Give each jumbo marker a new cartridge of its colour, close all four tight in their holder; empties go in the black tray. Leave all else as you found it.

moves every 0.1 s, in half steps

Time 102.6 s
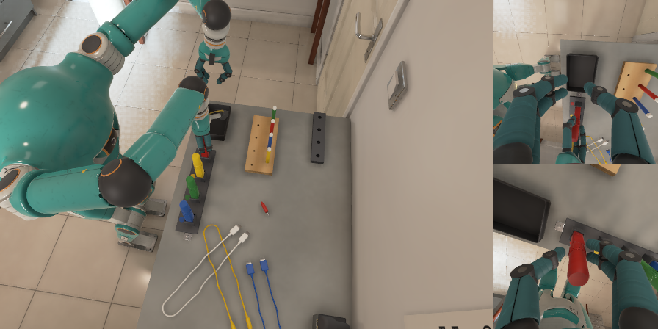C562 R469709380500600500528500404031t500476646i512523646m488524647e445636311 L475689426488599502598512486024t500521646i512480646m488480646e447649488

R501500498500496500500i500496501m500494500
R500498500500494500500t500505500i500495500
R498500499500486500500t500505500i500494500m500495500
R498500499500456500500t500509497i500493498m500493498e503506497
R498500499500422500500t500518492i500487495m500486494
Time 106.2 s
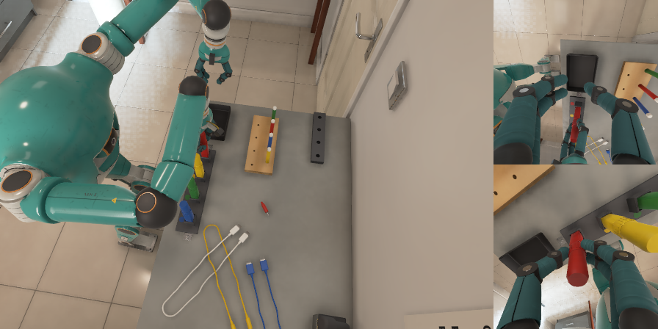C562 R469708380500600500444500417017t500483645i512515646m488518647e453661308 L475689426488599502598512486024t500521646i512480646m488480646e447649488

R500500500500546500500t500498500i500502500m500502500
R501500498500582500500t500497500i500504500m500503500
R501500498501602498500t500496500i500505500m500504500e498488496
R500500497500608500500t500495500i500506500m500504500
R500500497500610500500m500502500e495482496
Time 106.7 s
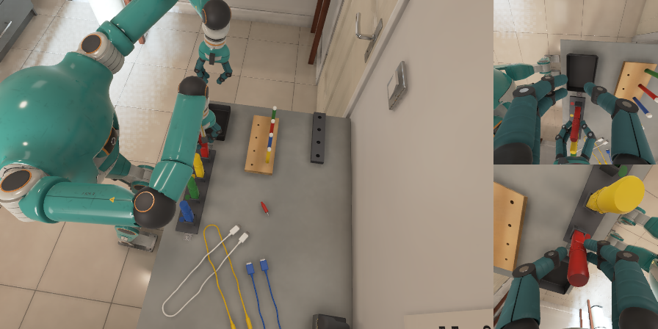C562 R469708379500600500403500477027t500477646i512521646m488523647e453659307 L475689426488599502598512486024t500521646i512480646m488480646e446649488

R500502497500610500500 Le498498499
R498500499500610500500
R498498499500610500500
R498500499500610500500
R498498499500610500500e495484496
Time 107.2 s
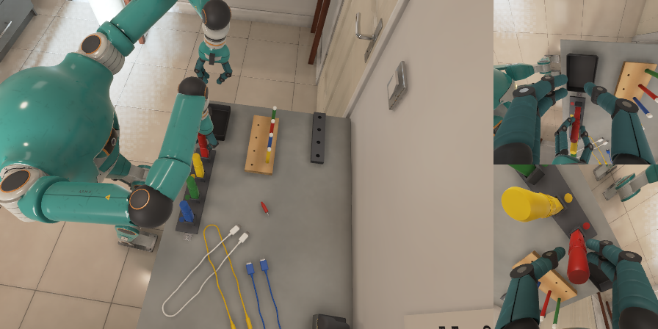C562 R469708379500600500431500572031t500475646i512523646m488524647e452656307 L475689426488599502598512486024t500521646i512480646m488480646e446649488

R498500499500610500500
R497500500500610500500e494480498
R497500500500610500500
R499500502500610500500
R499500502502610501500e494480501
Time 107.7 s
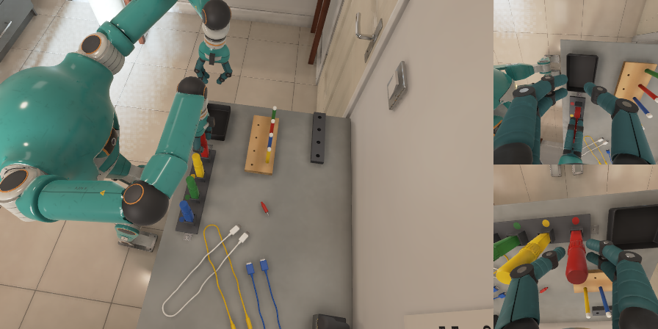C562 R469708379500600499527500596031t500475646i512523646m488524647e451651307 L475689426488599502598512486024t500521646i512480646m488480646e446649488

R497500500500610500500
R497500500500610500500
R497500503500610500500e492478501
R500500503501612498500
R500500503500612500500
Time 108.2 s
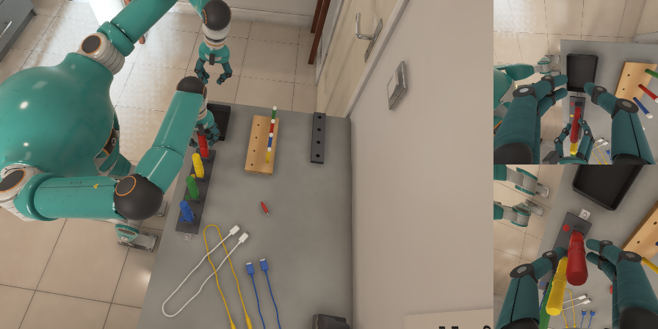C562 R468708380500600500597500524031t500475646i512523646m488524647e449645307 L475689426488599502598512486024t500521646i512480646m488480646e446649488

R502500501500610500500e491474505
R502500501500610500500
R502498501500610500500
R502500501500610500500e491478508
R503500503500610500500
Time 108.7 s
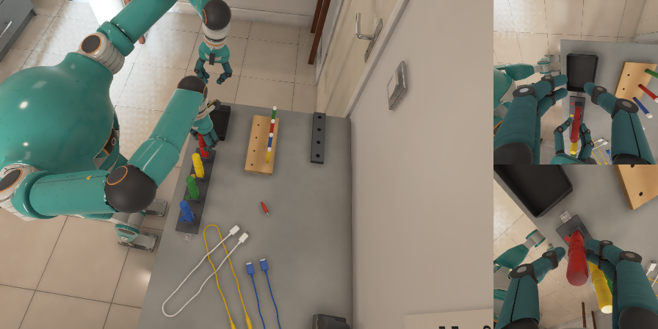C562 R469708380500600500570500429031t500475646i512523646m488524647e447639309 L475689426488599502598512486024t500521646i512480646m488480646e446648488

R502500504500604500500
R502500501500564500500e492482507
R500500500500522500500
hold
hold
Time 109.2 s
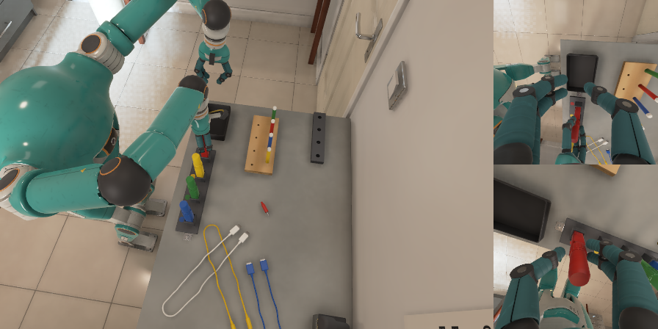C562 R469708380500600500527500404031t500475646i512523646m488524647e445635311 L475689426488599502598512486024t500521646i512480646m488480646e446648488

R500500500500498500500t500504500i500497501m500495500
R500500500500496500500t500505500i500496501m500494500
R500500500500494500500t500505500i500496500m500494500
R498500499500486500500t500505500i500494500m500494500
R498500499500454500500t500506498i500494498m500494498
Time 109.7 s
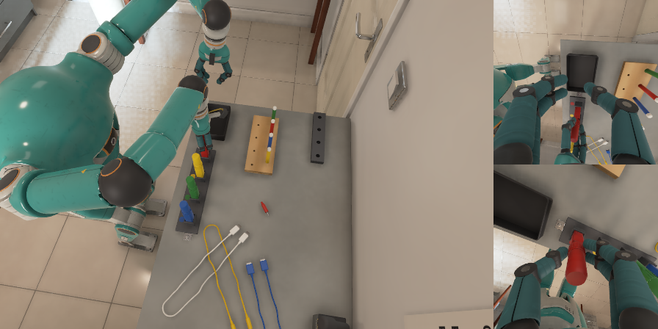C562 R469708380500600500537500407020t500481646i512518647m488518647e445636311 L475689426488599502598512486024t500521646i512480646m488480646e446648488

R498500499500422500500t500517493i500486495m500486494
R498500499500404500500t500525488i500482492m500480491e508520491
R498498499500394500500t500518492i500488495m500485494
R498498499500390500500m500485494
R501500498500390500500t500519491i500487495m500483493e508520493
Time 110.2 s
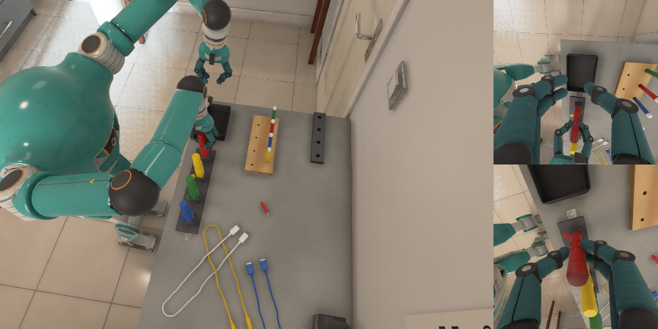C562 R468708380500600500597500477016t500483645i512515646m488517646e448642308 L475689426488599502598512486024t500521646i512480646m488480646e446649488

R501500498500390500500t500521489i500485494m500481492
R498500499500390500500t500522489
R498500499500390500500e507520495
R500500497500390500500
R501500498500390500500
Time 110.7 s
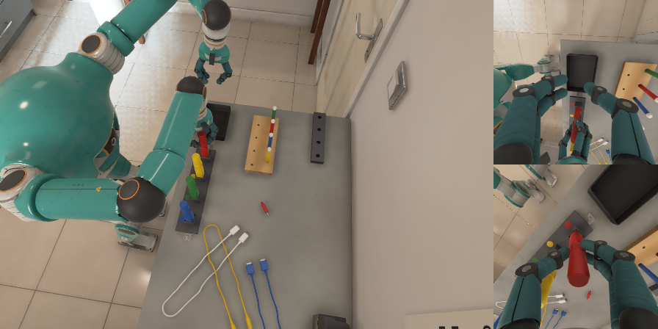C562 R468708379500600500569500572015t500484644i512515646m488517646e450648307 L475689426488599502598512486024t500521646i512480646m488480646e446648488

R501500498500388500500e505518497
R503500497500390500500
R503500497500390500500
R503500500500390500500e505514504
R502500501498390499500
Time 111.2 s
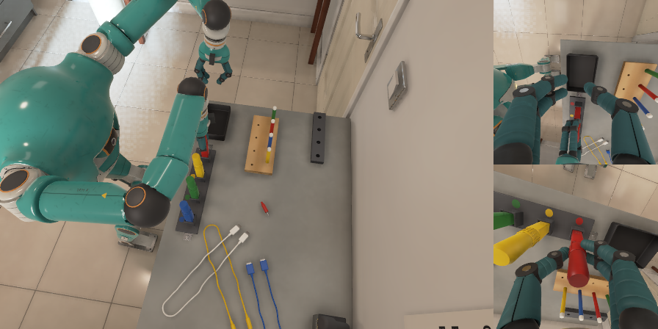C562 R469708379500600500473500596015t500484644i512515645m488517646e451653306 L475689426488599502598512486024t500521646i512480646m488480646e446649488

R502500501498390499500
R503500500500390500500e504516501
R503500500500390500500
R502500501500388500500m500480491
R500500503500388500500e504510508
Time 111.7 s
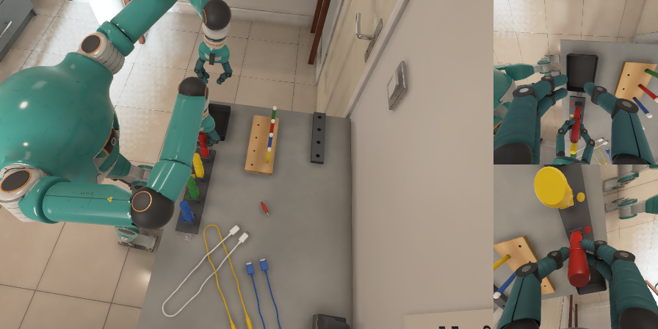C562 R469708379500600501403500524015t500484644i512515645m488517646e453658306 L475689426488599502598512486024t500521646i512480646m488480646e446648488

R500500503498390499500
R500498503498390499500
R500500503500390500500e503512503
R499500502500390500500
R499498502500398500500
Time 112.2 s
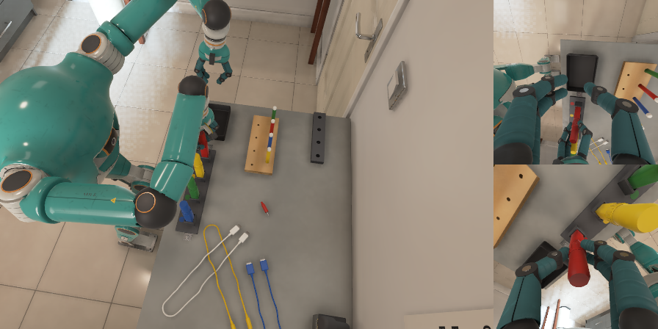C562 R469708380500600500430500429015t500484644i512515645m488517646e453661308 L475689426488599502598512486024t500521646i512480646m488480646e446648488

R499490502500436500500
R499480502
R499476502500496500500t500519491i500487495m500481492
R500476500t500514494i500490497m500485494
R500484500
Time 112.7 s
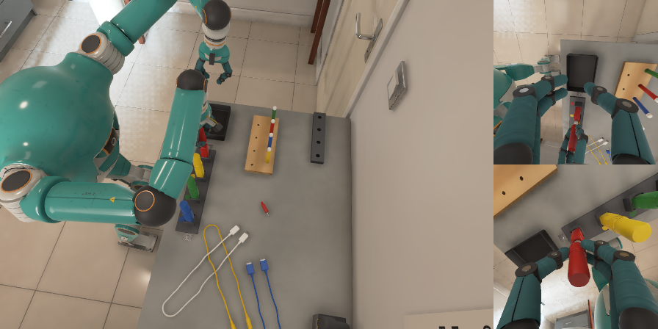C562 R469703380500600500445500417016t500483644i512515646m488517646e453659308 L475689426488599502598512486024t500521646i512480646m488480646e446648488

hold
Ri500490496
hold
R500496500
R501476498e496480499
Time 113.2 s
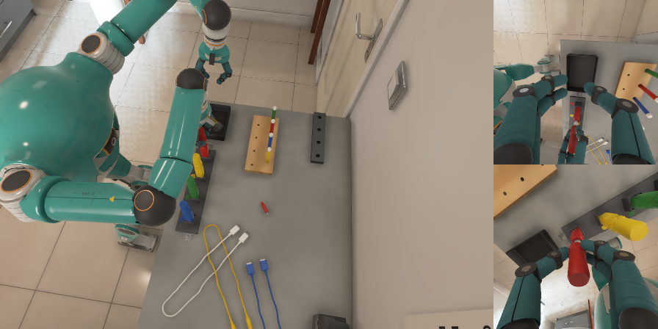C562 R469702380500600500444500417016t500483644i512515646m488517646e453659309 L475689426488599502598512486024t500521646i512480646m488480646e446648488

R503454497
R501444493500502500500
R498448480500504500500
R493464448500506500500
R487484418500510500500e477480423
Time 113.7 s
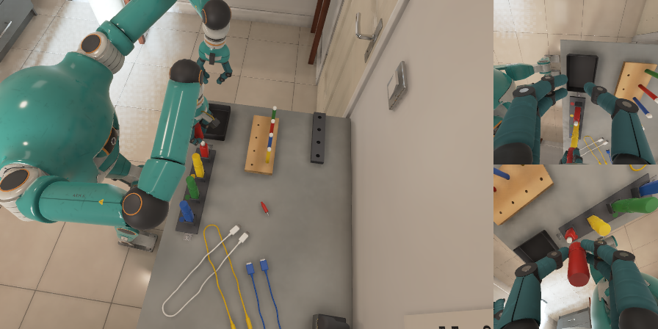C562 R468690374500600500442500418016t500483644i512515646m488517646e451652304 L475689427488599502598512486024t500521646i512480646m488480646e446648488

R487496398500514500500e464474402
R487500389499514502500t500516493i500489496m500484493e457486397
R484504389499512502500t500519491i500487495m500482492
R484506392500512500500t500518492i500488495
R486504415500512500500t500515494i500490497m500485494
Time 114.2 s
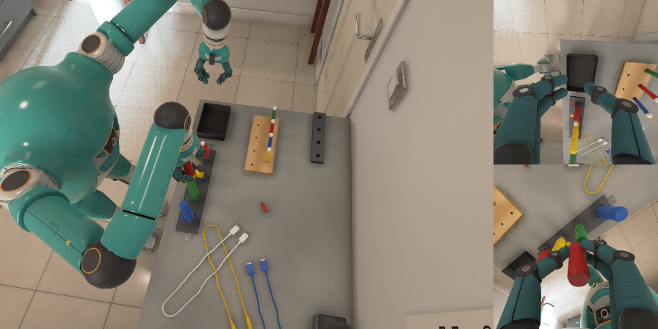C562 R464690342501600501432501427015t500483644i512515646m488517646e439651277 L475689426488599502598512486024t500521646i512480646m488480646e446648488

R488502444499508502500 L498500496
R494500475 L498500478
Ri500490496 L496500451
R500500500 L491500421
Rt500515494i500491496 L486500399
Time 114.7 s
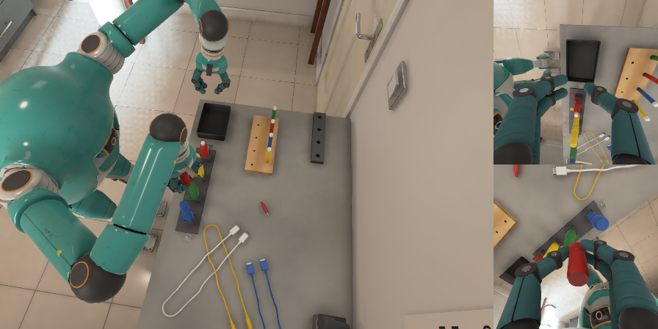C562 R463690338500600500430500429016t500483645i512515646m488517646e435652271 L474689413488599502598512486024t500521646i512480646m488480646e452648481

Rm500486494 L485502391
L485504391
L487506392e536488414
L487510398
L490526417
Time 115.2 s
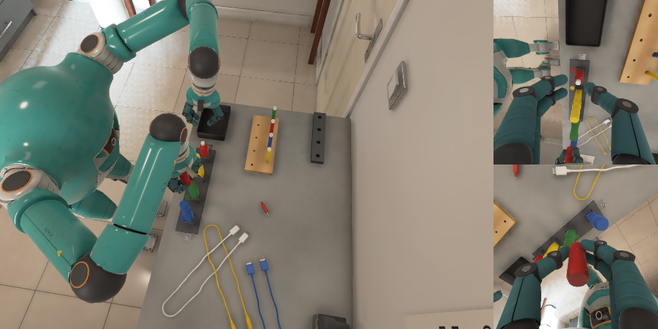C562 R463690338500600500430500429016t500483645i512515646m488517646e435652271 L470691384488599502598512486024t500521646i512480646m488480646e463645457

Rt500516493i500490496m500485494 L492544440
L495566468
R500500500 L500576487
L500566497
L498544499
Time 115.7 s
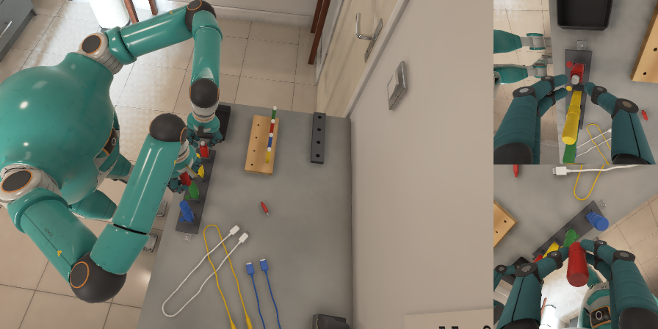C562 R463690338500600500430500429016t500483645i512515646m488517646e435652271 L469708378488599502598512486024t500521646i512480646m488480646e468652451

L499522502
hold
hold
hold
L498500499t500495500i500504500m500504500
Lt500494500
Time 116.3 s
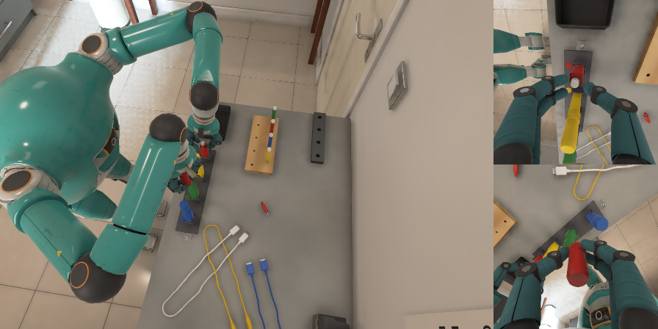C562 R463690337500600500430500429016t500483645i512515646m488517646e435652271 L469709378488599502598512486020t500519646i512481646m488481646e468654451

Lt500494500i500504500m500504500
Lt500494500i500505500m500505500
Lt500494500
Lt500494500i500505500m500505500
Lt500494500i500505500m500505500
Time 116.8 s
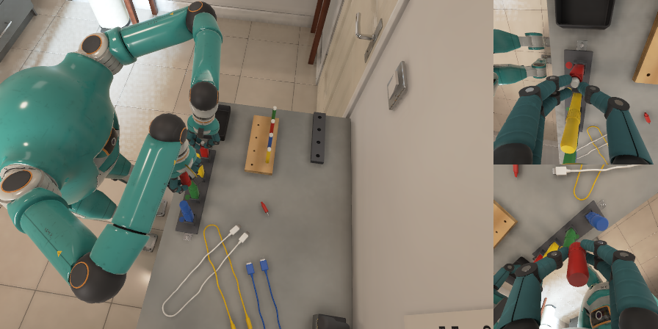C562 R463690337500600500430500429016t500483645i512515646m488517646e435652271 L469709378488599502598512486007t500511646i512486647m488488646e468654451

Lt500500499i500500499m500505500
Li500500499m500505500
L499498502m500505500
Lt500498500m500500499
L500496500t500494498i500504499m500502499
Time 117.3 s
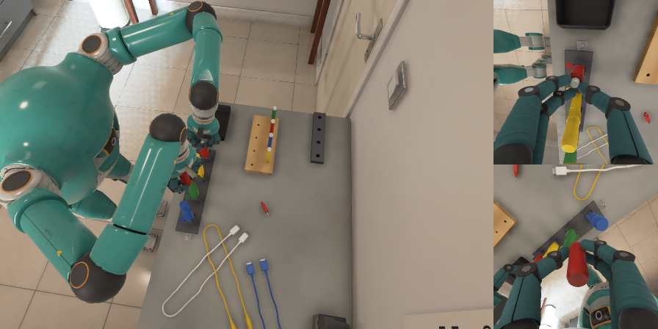C562 R463690337500600500430500429016t500483645i512515646m488517646e435652271 L469709378488599502598512486004t500511646i512486646m488493646e468654451

L501492498t500490497i500507498m500504498
L500488500t500489495i500509497m500506497
L500484500t500491496
L500482500i500511496m500504498
L500486500m500503499
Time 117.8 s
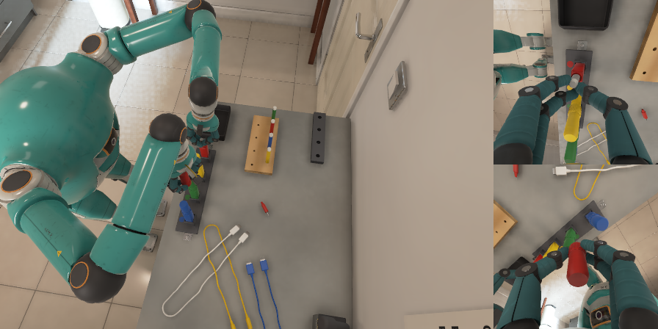C562 R463690337500600500430500429016t500483645i512515646m488517646e435652271 L469705378488599502598512486000t500508645i512486647m488498644e467652451

hold
L500500500
hold
L500498500
L500478500
L500452500
L500424500e487456494
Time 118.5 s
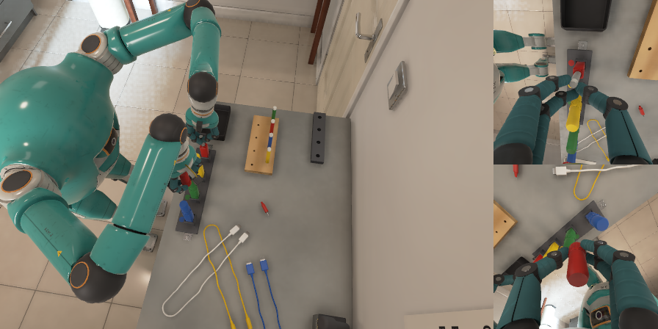C562 R463690337500600500430500429016t500483645i512515646m488517646e435652271 L469700378488599502598512486000t500508645i512486647m488498644e467650451

L500408500e485452490
L499414507499500502500e486466502
L502436520496500502500e486478517
L509466546489500501500
L513492570478500502500
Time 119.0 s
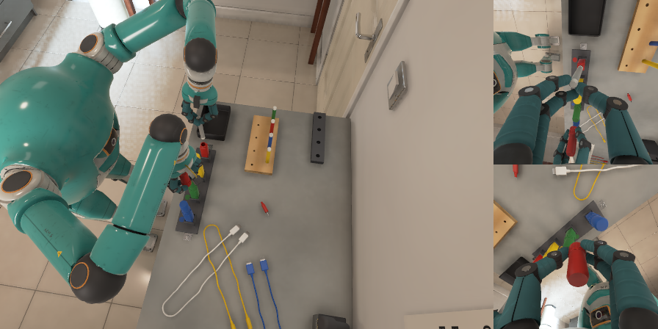C562 R463690337500600500430500429016t500483645i512515646m488517646e435652271 L470681383487599497598512485000t500508645i512486647m488498644e462642455

L518524586462500506500
L521546592450500508500
L524562591440500511500
L527568588434500511500
L526572585434500509500
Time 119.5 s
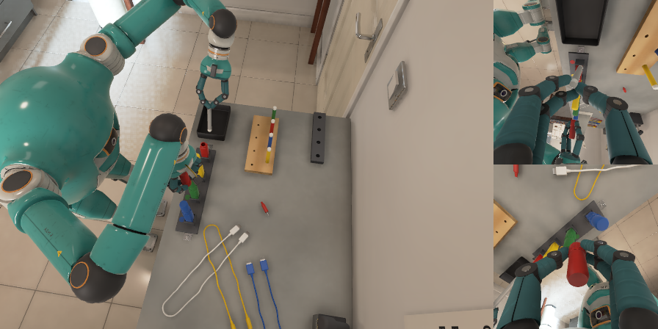C562 R463690338500600500430500429016t500483645i512515645m488517646e435652271 L475693406480585451597512480000t500508645i512486647m488498644e445658493

L526574583435500507500
L527578575440500508500e442522543
L525580564448500507500t500493497i500512495
L516578544466500504500
L505570522483500502500
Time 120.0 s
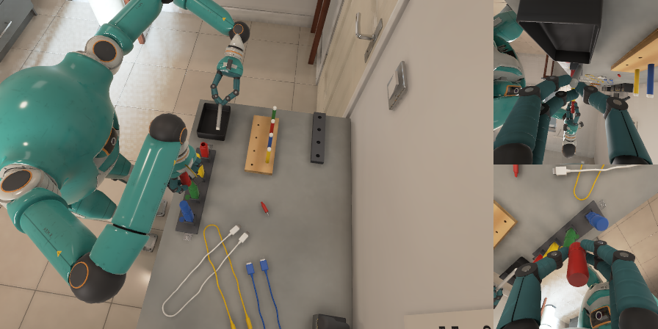C562 R463690338500600500430500429016t500483645i512515645m488517646e435652271 L482713423476550417597507476000t500508645i512486646m488498644e431667505

L501556508493500499500
L499544504
L499524502
hold
hold
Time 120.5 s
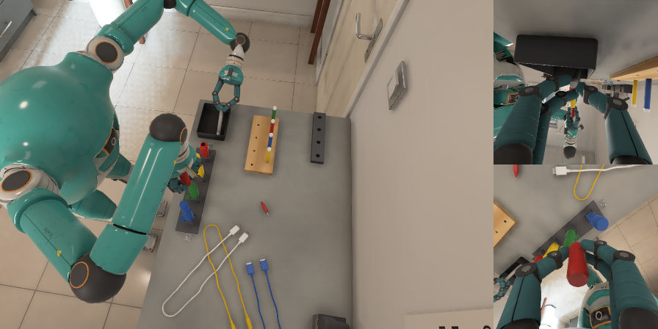C562 R463690337500600500430500429016t500483645i512515645m488517646e435652271 L482723424476547415597506476000t500508645i512486646m488498644e432671505

L498500499
Lt500495498i500509497m500501500
L499498502t500498499i500503499
Lt500501500i500499500m500499500
Ri500491497m500484494 L499498502t500502500i500498500m500498500
L500494500t500503500i500497500m500496500
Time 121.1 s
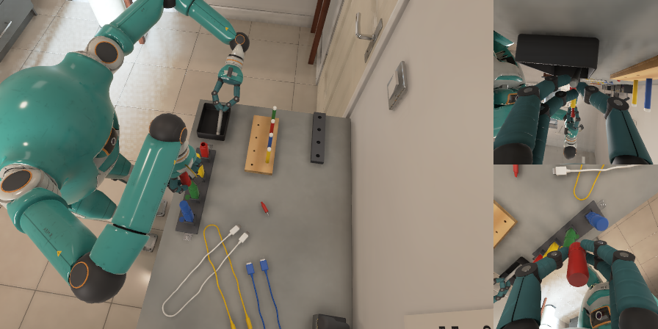C562 R463690337500600500430500429016t500483645i512515646m488517646e435652271 L481722425476547415597506476002t500510645i512484647m488497644e432670505

L500478500508500499500t500504500i500496500m500495500
L500458497521500496500t500511500i500491500m500487501
L505438494534502496500i500495500m500487502
L514430488542502495500i500499500m500489502
L539440477543500494500i500502500m500494501
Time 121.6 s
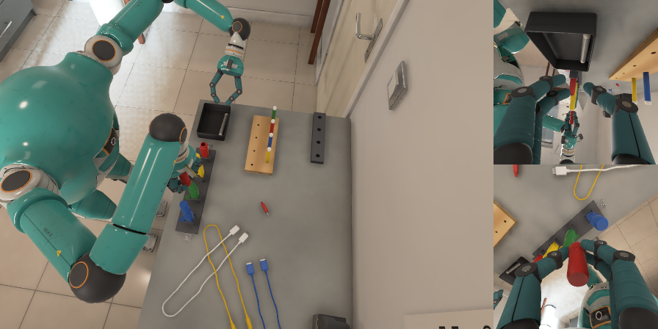C562 R463690337500600500430500429016t500483645i512515646m488517646e435652271 L483710424477566428597509476023t500520645i512477647m488483646e433664504

L562456465545500492500m500496501e575492445
L578470455546500494500e595490420
L584478450549500493500
L590482449549500493500
L591482450547498492500
